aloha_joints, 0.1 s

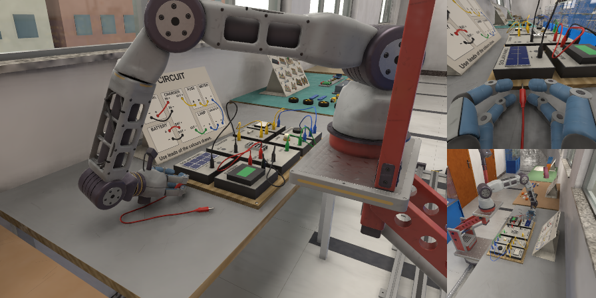R joints -40 75 83 -44 85 -106, 683 152 27, -3 -94 -34, -100 3 0, 22, tips 18 -20 130, 18 18 128, -18 18 146, -18 -18 146. Torso joints 496. Base. Camera 131 768 451, 50 -78 -37, -84 -54 -1
[-0.705, 1.310, 1.449, -0.772, 1.491, -1.855, 0.18, 0.018, -0.020, 0.130, 0.018, 0.018, 0.128, -0.018, 0.018, 0.146, -0.018, -0.018, 0.146, 0.496, 0.000, 0.000, 0.000]

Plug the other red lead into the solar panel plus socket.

[-0.706, 1.316, 1.443, -0.771, 1.491, -1.854, 0.18, 0.018, -0.020, 0.130, 0.018, 0.017, 0.128, -0.018, 0.017, 0.147, -0.018, -0.018, 0.146, 0.496, 0.000, 0.000, -0.001]
